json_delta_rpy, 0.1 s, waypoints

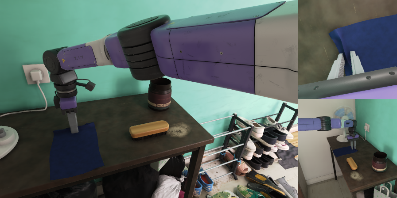R 952 -270 13, 0 -1 -100, -70 71 -1, 19. Camera 496 119 443, 33 -81 -48, -92 -40 4

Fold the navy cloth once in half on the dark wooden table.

{"arm": {"position": {"x": -2.8, "y": 2.8, "z": -3.4}, "rotation": {"roll": 0.0, "pitch": 0.1, "yaw": 0.2}, "grip": 0.08}}
